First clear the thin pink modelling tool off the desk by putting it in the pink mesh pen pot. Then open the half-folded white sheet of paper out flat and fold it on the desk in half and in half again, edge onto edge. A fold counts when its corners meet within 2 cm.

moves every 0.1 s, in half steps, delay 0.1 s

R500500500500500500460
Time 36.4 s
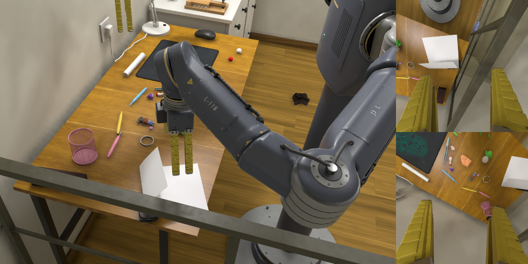C542 R448644536500600500519500402110e511606591 L496662410500600500519500402110e554615347

R499506496500496500460
R497516490499492502460
R495536474497482503500
R494558460495470505500
R490578447491460506460
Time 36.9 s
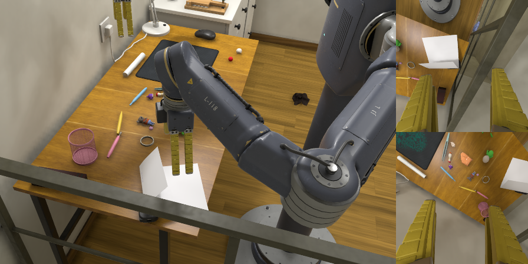C542 R447651531498600498532499405089e510613588 L496662410500600500519500402110e553615347

R489588441492454508460
R490592437490452511460e505598455
R489594435490452511460e508598452
R488594437490452511462e512590449
R488594437490452511500
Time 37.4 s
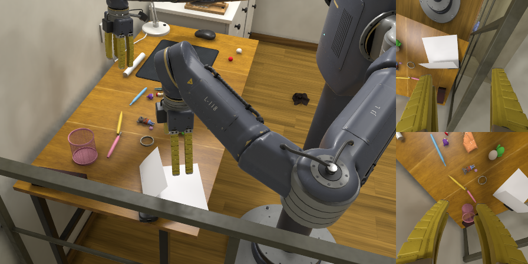C542 R444672517494599489565495424050e511632579 L496662410500600500519500402110e553615347

R490594437490452511500
R488594437490452511500
R488592437490452511500
R490594437490452511500
R489592443492458510500
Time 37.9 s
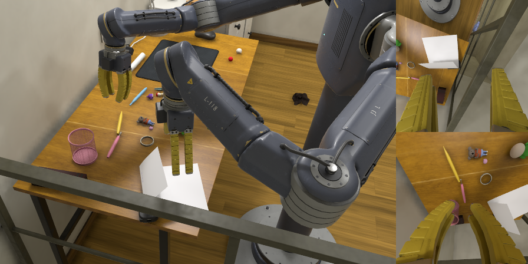C542 R441696500494597478591496459031e514649564 L496662410500600500519500402110e553615347

R491592451494468508500
R493584465496480507500
R496578476497490505500
R495558487
R496538493501500502500
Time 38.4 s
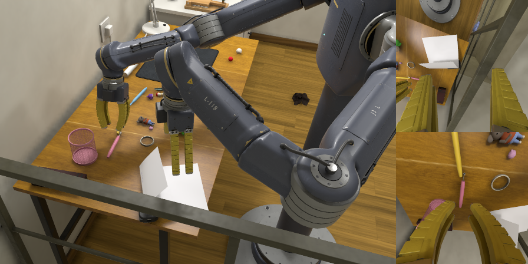C542 R439718490496596473598499480031e517656550 L496662410500600500519500402110e553615347

R499520498
R500508500
hold
hold
R500502500
R499512498
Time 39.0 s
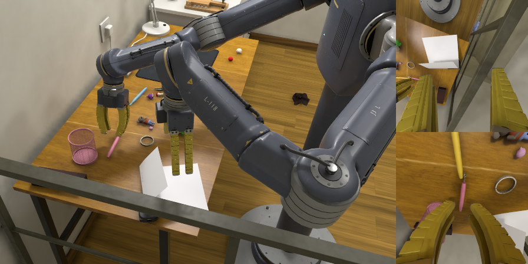C542 R439722490495596473598500480031e517657547 L496662410500600500519500402110e554615347

R498526494
R498542492
R498550492
R497546495
R497534497
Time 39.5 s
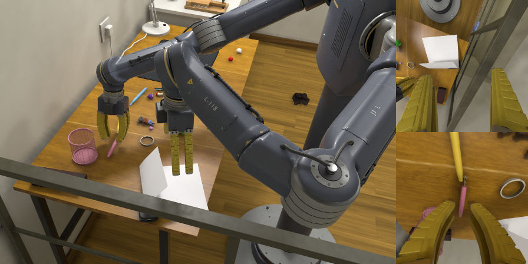C542 R439730488495596473598499480031e518657541 L496662410500600500519500402110e553615347

R498522501
R502516499
R507508494504500501500
R512504491506500500500
R519500485510500497500
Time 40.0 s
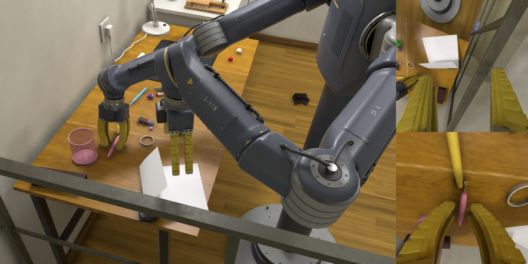C542 R439736488495596474598500480031e518657536 L496662410500600500519500402110e553615347

R523502484514500496500
R525502479516500498500
R528504480516500498500
R528502480515500496500
R525502479515500496500
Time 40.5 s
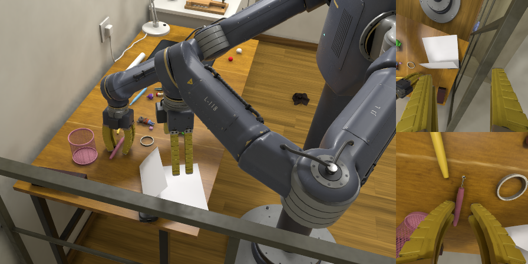C542 R445737483497599485598500480031e520659533 L496662410500600500519500402110e553615347

R524504481515500496500
R523504484514500496500
R519504487512500497500
R514504490510500497500
R509506494
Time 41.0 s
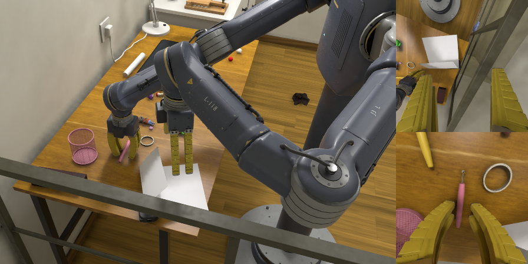C542 R450737479499600498598500480032e521657525 L496662410500600500519500402110e553615347

R503508497
hold
hold
hold
R503508497498500501490
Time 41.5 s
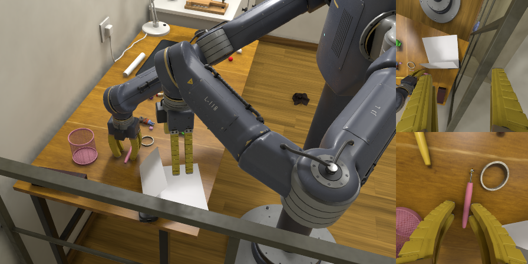C542 R451737478500600500598500480031e521656523 L496662410500600500519500402110e553615347

R503510497498500501490
R503510497500500500490
R503510497499500498500
hold
R504510499498500501479
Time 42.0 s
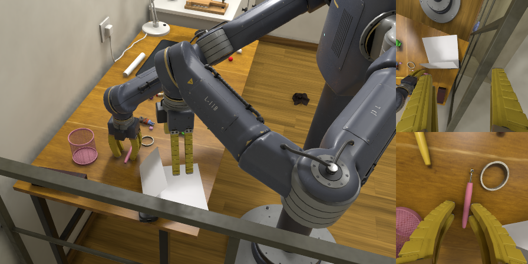C542 R451737478500600500598500480029e521656523 L496662410500600500519500402110e554615346

R504510499
hold
hold
R501500502 L500504506500504500460
R499492502 L500508515500510500460
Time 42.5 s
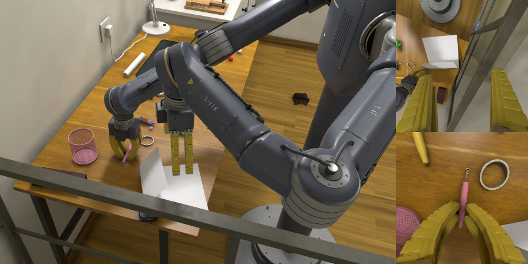C542 R451738478499600500598500480011e522657524 L496662410500600500519500402110e554615346

R498474501498500501500 L501516529499520502460
R494454500494502502500 L500522541497530505460
R489436499485506506500 L501530558497540505460
R484422496476508510500e489512584 L501534566497546505460
R478408495465512515500 L502538572497548505460
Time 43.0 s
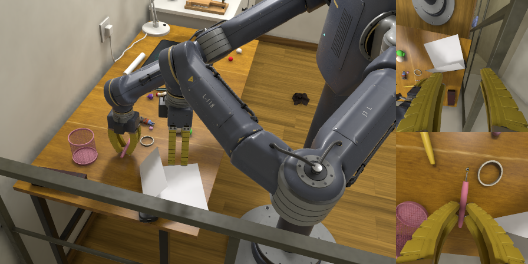C542 R450729478497600495598502478011e521659532 L496667418497600499498499400072e549620351

R471400493455514518500 L500538572497550505469e466550544
R469398492449516519500 L500538572497550505500e467554548
R466396490446518522500 L503540574497550505500
R463398491446518524500 L502540572497550505500
R454408491446518524500 L500538572498550507500
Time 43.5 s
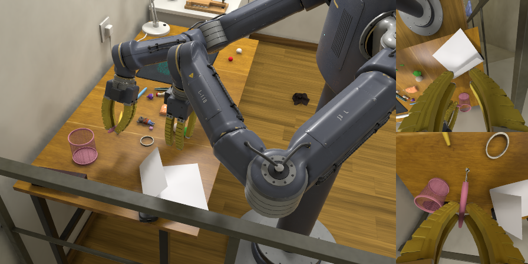C542 R443704476477589461593508464011e521664555 L497677437493600498455495411032e541632362

R445424487444518525500 L500538572498550507500
R436442486444518525500 L503538574497550505500e482558556
R424462487444518525500 L501538574497552505500e485562560
R418476486446518524500 L500538572498550507500e488560559
R427486488454516522500 L502538570498550507500e492556558
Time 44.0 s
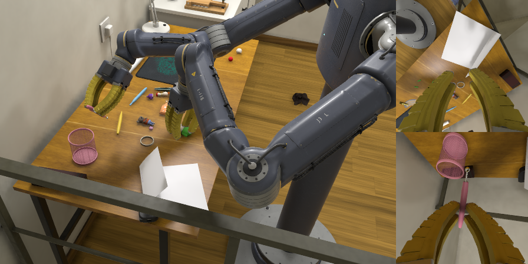C542 R429686473453556431584505447011e527672559 L497687456488599500420490440032e535646377

R440492491463514518500 L502538570498548507500e494554557
R457496495474512513500 L502532562497542505500e497548552
R472498497484508508500 L501526551497534505500
R487500499491506506500 L501518535499524504500
L501512520501516502500
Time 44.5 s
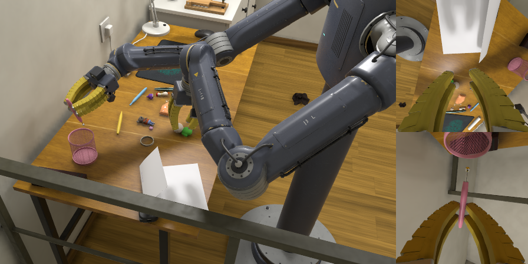C542 R415683471440528425578500438011e529675551 L498696472484599503404485476032e534658391

R499502498 L500504508
hold
hold
hold
R500512500
R500526500
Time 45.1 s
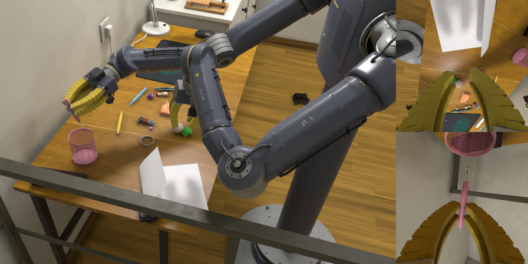C542 R414683471439526425577500437011e529675550 L498697475483599505403484483032e534661393

R500550500
R500570500
R500580500
R500576500
R500562500
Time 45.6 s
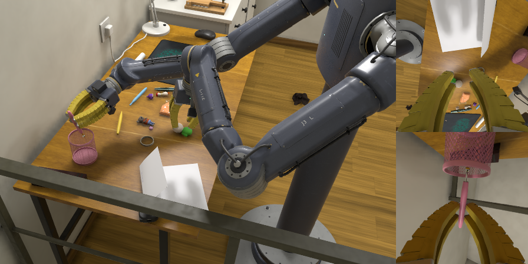C542 R414699471439525425578500437011e531677544 L498697475483599505403484483032e534660393

R500548500
R500530500
R500518500
hold
hold
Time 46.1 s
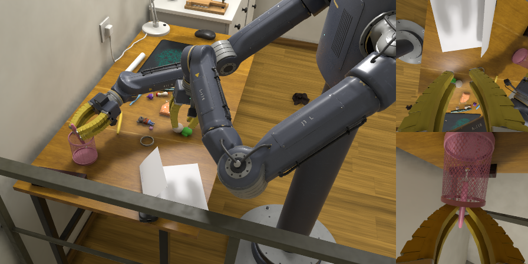C542 R414708471439525425578500437011e531677541 L498697475483599505403484483032e534660393

hold
R498500501500500500513
hold
R500500500
hold
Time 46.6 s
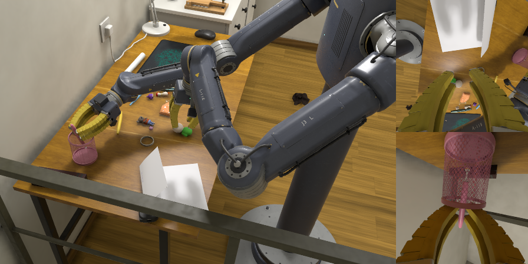C542 R414708471439525425578500437011e531677541 L498697475483599505403484483032e534660393

hold
hold
hold
hold
hold
hold
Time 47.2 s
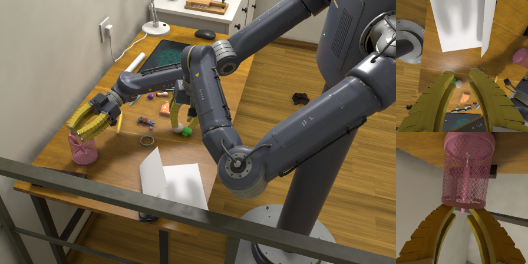C542 R414708471439525425577500437025e531677541 L498697475483599505403484483032e534661393

hold
hold
Le506516507
Le517538518
Le524554529
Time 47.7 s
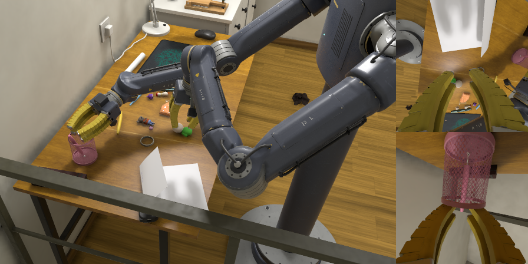C542 R414708471439525425577500437025e531677541 L498697475483598505403484483032e535662394

Le528558534
Le526554537
Le527550539
Le525546539
Le518532528
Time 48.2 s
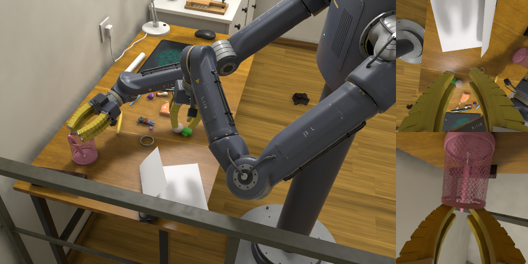C542 R414708471439525425577500437025e531677541 L498697475484599505403485483032e542675402

hold
hold
L499502498
R503492503 L503514489498500499500e507502488
R506484507 L506530476499500496500e514502474
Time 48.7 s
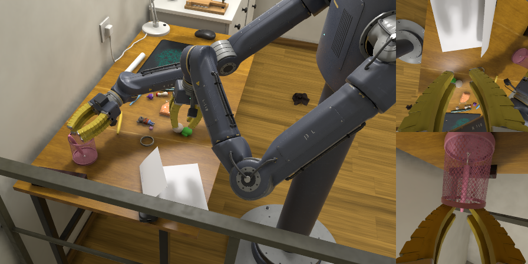C542 R414708471439525425577500437025e531677541 L498697475483599505403485483032e544680405

R510468516 L510554458498500492500e525502452
R518456522502498499500 L512570443497500490500e532502440
R534454535509490504500 L514580434497500488500e546516447
R548460543517480510500 L514578436497500488500e555530465
R568474557527466518500 L513578447497500490500
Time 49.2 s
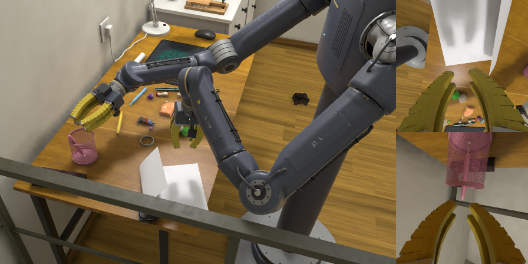C542 R419700476440527425579503438025e534681552 L500711464490599502402491483032e551681394

R581484566535456524500 L506576459498500492500
R589492572542450526500 L503576472498500492500
R479502475490510494500 L495496497501500502500
hold
R469508452482516488500
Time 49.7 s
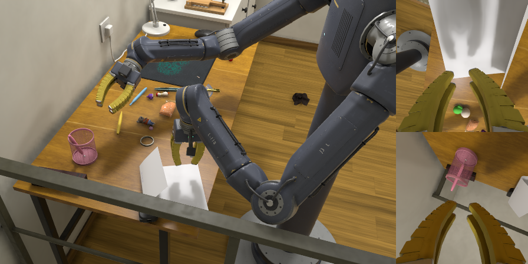C542 R431695488452536420588523458025e537682570 L501720458494600501402494484032e557685392

L501504496
R499502498500500500500
L501498502
L502494506
L500488508
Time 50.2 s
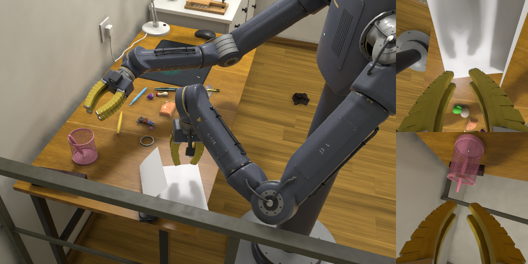C542 R427696483448532421585515450025e537683564 L501720458494600502402494484032e557685392

L502488508
R500500500 L503494505
L501500502
hold
hold
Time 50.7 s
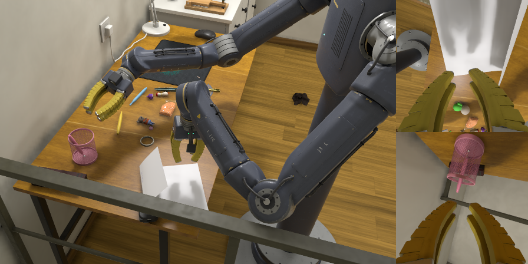C542 R427696482448533421585515450025e536683563 L501718459494600502402494484032e555684392

R507498496506498498505 L500498515501500502540
R514498492514494496500 L500498533503498503540
R528498487527488493500 L502494562504498507540
R539498482538482488500 L505494581507496511540e496522557
R548496477546480486500 L508490593510494516539e507534566
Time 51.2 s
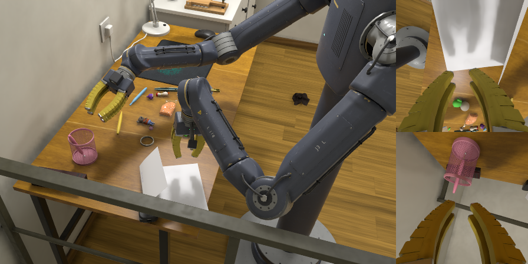C542 R431696480454545423589518458032e533678566 L502717468490599504402491482043e553686400

R550498477550480485500 L515492591512494522500
R551498474552478486500 L531492581519490534500
R552496476552478484500 L549492570526486543500
R552494476550478485500 L557490560529484548500
R548496477550478485500 L556488556528486551500
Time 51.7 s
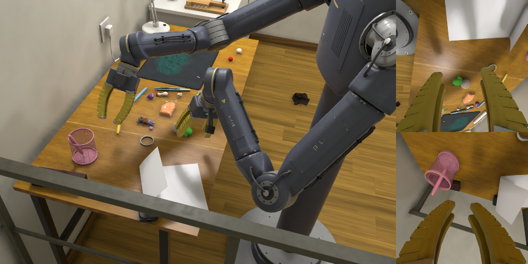C542 R443696474472576441596520480032e524667564 L508715487468593515408473472077e564697409

R546498480550478485500 L545488544523488541500
R546494480546480486500 L532492529518492528500
R535496485534486489500 L516496514510496514500
R522498490523490492500 L507500504503500505500
R509500496513494495500
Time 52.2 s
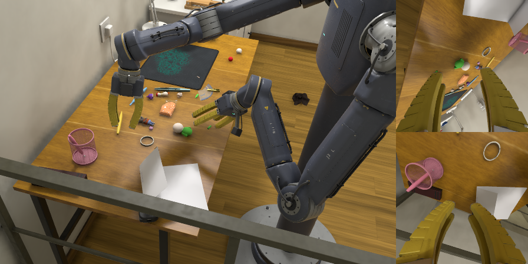C542 R454695469490596473599512503032e514651550 L519713497440575527423453457077e581706409

R503498497
L500500500
hold
hold
Le522512515
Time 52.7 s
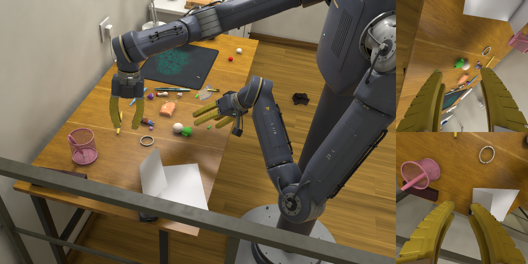C542 R455694469492597477599510506032e514650549 L519713497440575527423453457077e581706408

Le548526535
Le563532550
Le564530554
Le565526558
Le563522560
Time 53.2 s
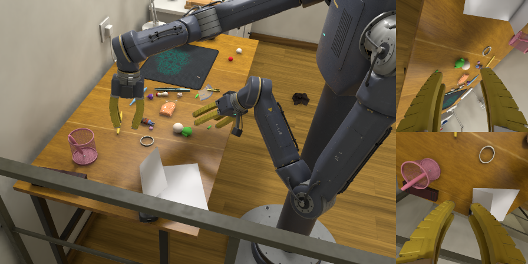C542 R455694469492597477599510506032e514650549 L519713497440575527422454458077e592711417

Le550516549
hold
hold
hold
R511502495502500499500 L501500496
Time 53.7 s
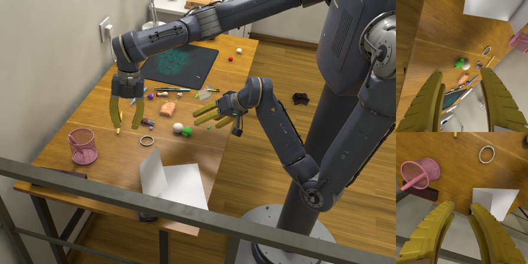C542 R455694469492597477599510506032e514650549 L519713497440575527422453458077e602714426

R526506487504498499500 L504500491501498502500
R548512477508496498500 L510500483501498504500
R569516470510496497500 L515500478503498505500
R585520461514494496500 L516502473503500505500
R592522457514494496500 L517502471503498505500
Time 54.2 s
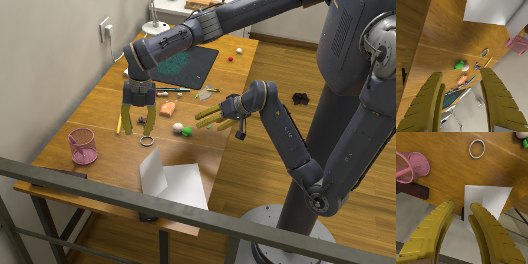C542 R466697463494598482599508508032e514651547 L521713493438573527424452456077e605714422

R596524454515494494500 L517502471503498505500
R595524459515494494500e510512458 L516500473503498505500
R586528459513494495500 L511500479
R579536461511496495500 L507500488501500502500
R567544464509496496500 L503500495501500502500
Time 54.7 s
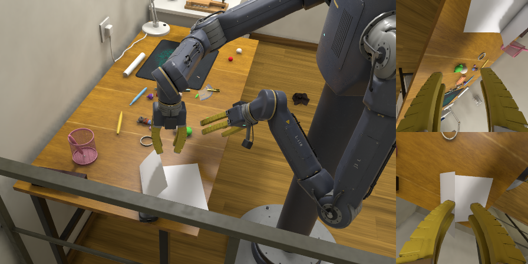C542 R490704452498600494599503514032e517654538 L524713487434570528427450454077e611714412

R557550466508496498500
R550552470506498498500
R542548472504498499500
R530534482
R520522489501500498500
